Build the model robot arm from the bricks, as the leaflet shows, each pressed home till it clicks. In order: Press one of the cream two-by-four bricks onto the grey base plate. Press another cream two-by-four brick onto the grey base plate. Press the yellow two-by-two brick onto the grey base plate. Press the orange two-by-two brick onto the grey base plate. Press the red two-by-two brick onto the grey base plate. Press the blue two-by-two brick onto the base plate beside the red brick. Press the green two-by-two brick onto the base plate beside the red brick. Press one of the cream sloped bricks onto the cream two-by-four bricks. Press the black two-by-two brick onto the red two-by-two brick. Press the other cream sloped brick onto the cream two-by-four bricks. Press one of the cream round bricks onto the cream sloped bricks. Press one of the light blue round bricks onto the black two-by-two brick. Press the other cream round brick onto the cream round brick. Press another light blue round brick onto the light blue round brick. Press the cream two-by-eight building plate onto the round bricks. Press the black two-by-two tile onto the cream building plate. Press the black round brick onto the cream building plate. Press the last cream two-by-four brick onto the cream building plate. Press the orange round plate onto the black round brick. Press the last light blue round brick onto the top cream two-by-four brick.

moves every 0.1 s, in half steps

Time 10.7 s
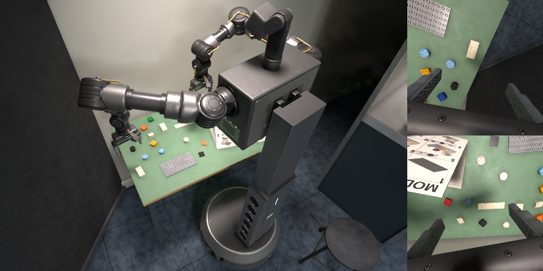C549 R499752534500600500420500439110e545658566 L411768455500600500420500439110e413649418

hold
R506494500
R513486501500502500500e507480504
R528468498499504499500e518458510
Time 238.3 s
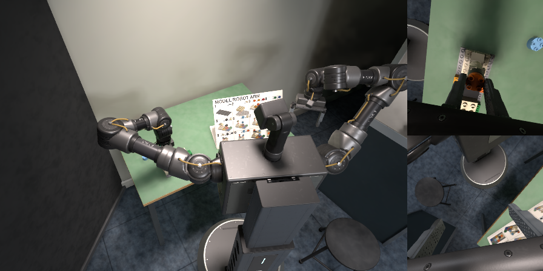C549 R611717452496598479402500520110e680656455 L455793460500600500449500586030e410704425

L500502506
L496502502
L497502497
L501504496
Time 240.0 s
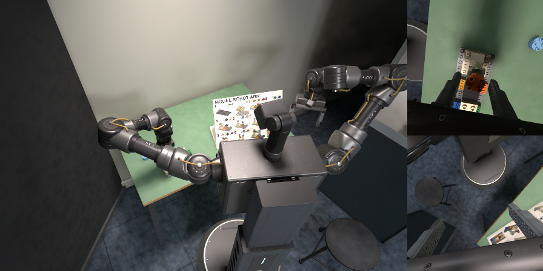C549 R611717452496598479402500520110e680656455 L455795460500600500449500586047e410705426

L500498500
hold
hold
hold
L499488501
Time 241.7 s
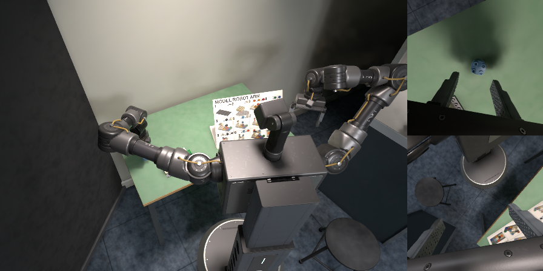C549 R611717452496598479402500520110e680656455 L420808478500600499513501599054e409710425

L488532505e500522506
L496516502501502501500e499516499
hold
hold
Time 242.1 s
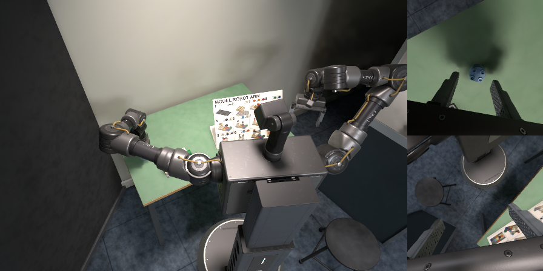C549 R611717452496598479402500520110e680656455 L419810478500600500515500599054e409713426

hold
L501510501
L500520503
L500532503
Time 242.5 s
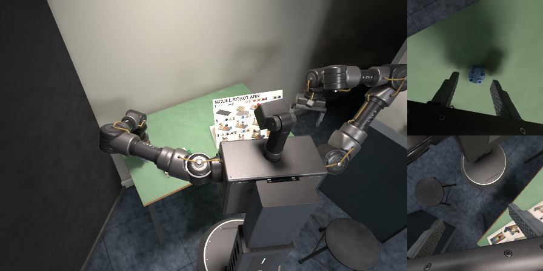C549 R611717452496598479402500520110e680656455 L419813479500600500515500599054e410714426

L500540503
L500534503
L500522503
L500510500
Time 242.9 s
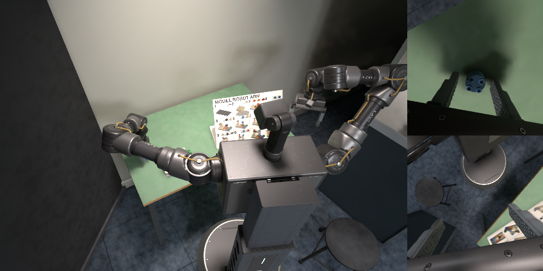C549 R611717452496598479402500520110e680656455 L419820479500600500515500599054e410717429

hold
hold
L500500500500500500460
L500500500500500500460
L501500499500500500460
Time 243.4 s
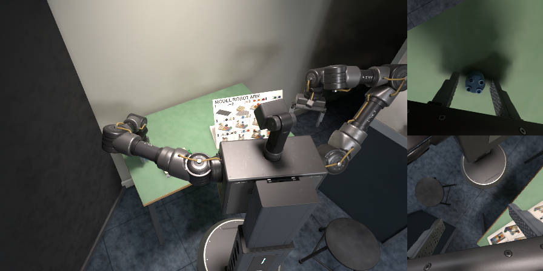C549 R611717452496598479402500520110e680656455 L419820479500600500515500599046e410717429

L501500499500500500460
L500498500500500500468
hold
hold
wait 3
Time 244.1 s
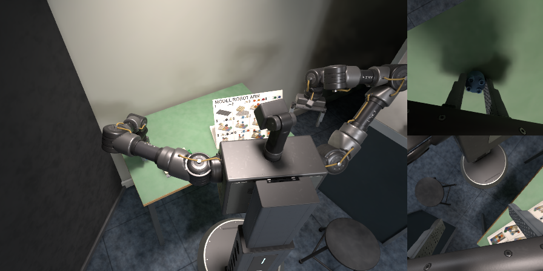C549 R611717452496598479402500520110e680656455 L419820479500600500515500599030e410717429

L500490500
L503474500
L508450500500496500500
L517430496500490500500
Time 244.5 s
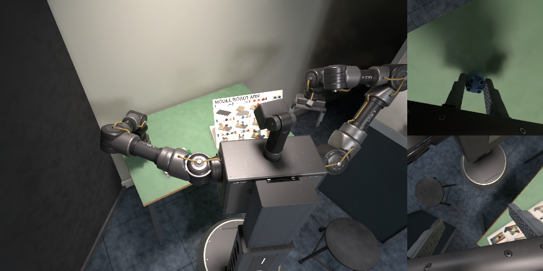C549 R611717452496598479402500520110e680656455 L420812479500600500513500599030e410715427

L541422493500480500500
L562424491500472500500
L576428490499470499500e506468508
L582434490499470499500e511466518
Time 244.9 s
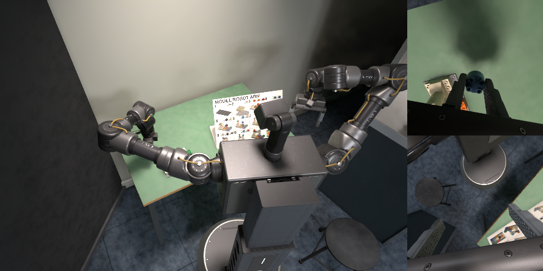C549 R611717452496598479402500520110e680656455 L434796478500600501493499600030e409709425

L589442491499468499500e516458525
L593448492499468499500e525456538
L594458490499468499500e528458544
L597470487499470499500e535456550
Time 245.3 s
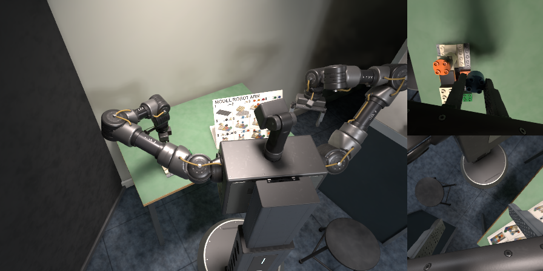C549 R611717452496598479402500520110e680656455 L453786476500600501470499595030e413700432

L600486487499470499500e542462559
L599498489499470499500e545474564
L586512491499474499500e548486564
L566522492499480499500
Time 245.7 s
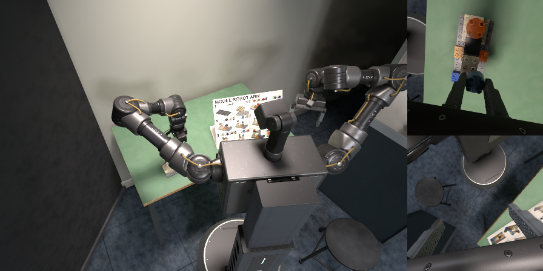C549 R612717452496598479402500520110e680656455 L472787474499600500452500588030e423694445

L538526494500488497500
L515522498
L503514500
L500504500500500500500
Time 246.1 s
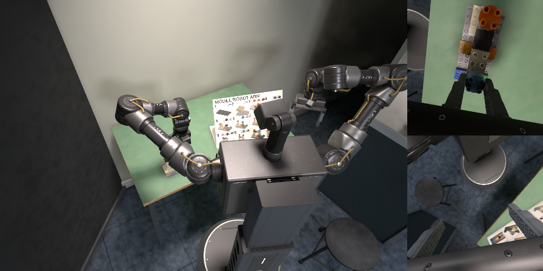C549 R611717452496598479402500520110e680656455 L475790473501600500449500586030e425696449

hold
L500500500
hold
L500506497
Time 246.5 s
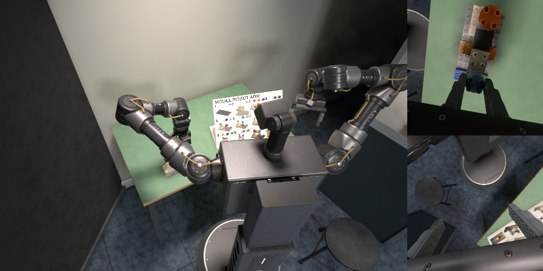C549 R611717452496598479402500520110e680656455 L475790473500600500448500586030e425696449

L500508497
L500506500
L500502500
L501502499
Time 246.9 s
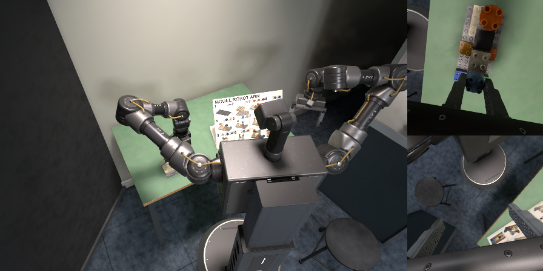C549 R611717452496598479402500520110e680656455 L475792473500600500449500586030e425697450

L503500497
L501500496
L497500497
L499500501
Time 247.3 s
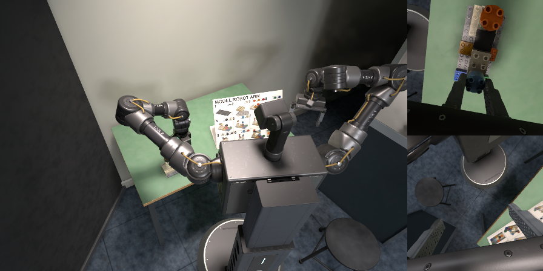C549 R611717452496598479402500520110e680656455 L475792473500600500448500586030e425697450

L500500506
L499500504
L496500502
L499502499
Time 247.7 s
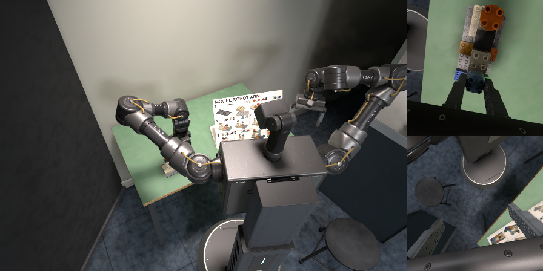C549 R611717452496598479402500520110e680656455 L475792473500600500449500586030e425697450

L503504497
L503508497
L501514499
L501516499
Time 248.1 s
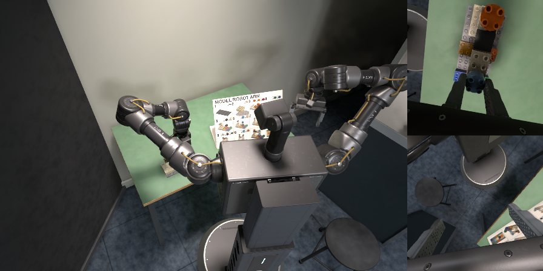C549 R612717452496598479402500520110e680656455 L475793473500600501448499586030e425698450

L501514499
L501512499
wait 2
L501506499
L501502499500500500518
L500500500
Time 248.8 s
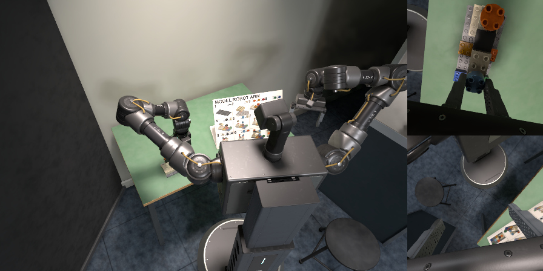C549 R611717452496598479402500520110e680656455 L475793473500600500449500586030e426698450

hold
hold
L501500499
hold
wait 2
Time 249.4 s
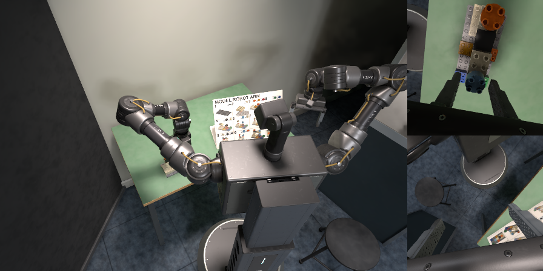C549 R611717452496598479402500520110e680656455 L475793473500600500449500586048e426698450

L500488500
L501472499500500500522
L510454501
L526442507
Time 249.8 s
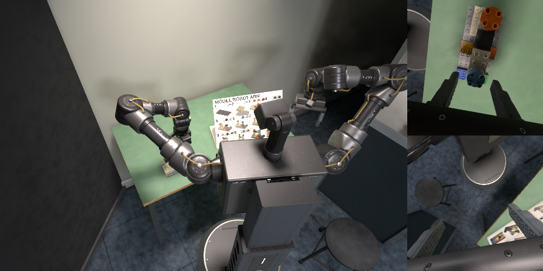C549 R611717452496598479402500520110e680656455 L476787473500600500449500586062e426694449

L553442515e543448527
L578450524e565448547
L591458527e577458555
L592462529e579464552
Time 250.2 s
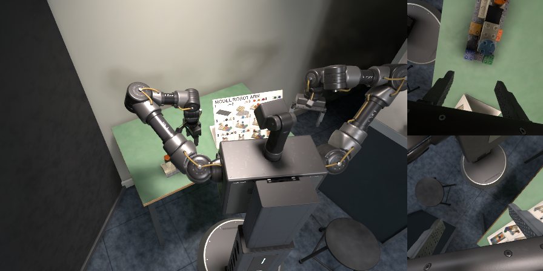C549 R611717452496598479402500520110e680656455 L491776478500600501448499586070e438684458

L581468524e570470541
L566474519e557476529
L545482513
L527490508
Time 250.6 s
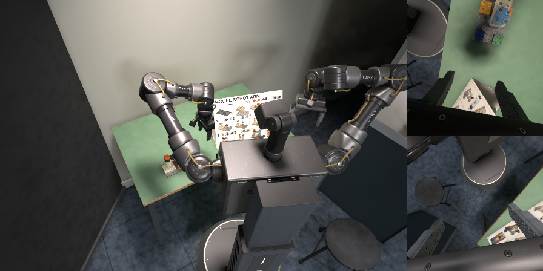C549 R612717452496598479402500520110e680656455 L505771482500600500448500586070e451679465

L513496504
hold
hold
hold
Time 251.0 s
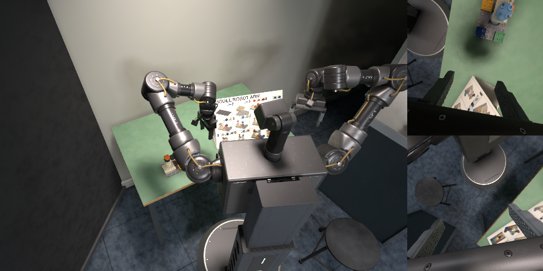C549 R611717452496598479402500520110e680656455 L507770483500600500448500586070e452679466

hold
hold
hold
hold
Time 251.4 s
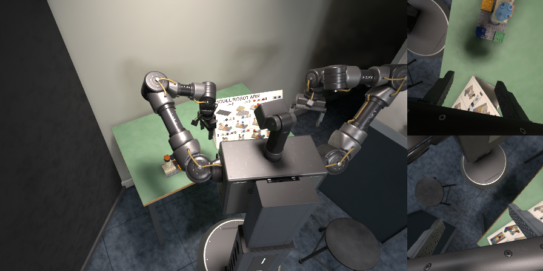C549 R611717452496598479402500520110e680656455 L507770483500600500449500586070e452679466

hold
hold
hold
hold
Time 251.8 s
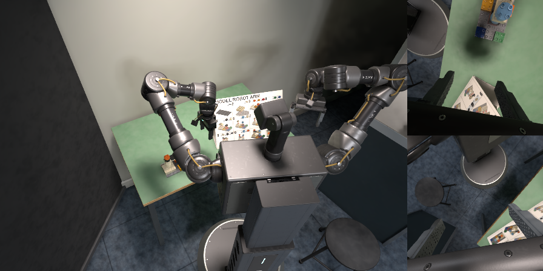C549 R611717452496598479402500520110e680656455 L507770483500600500449500586070e452679466

done
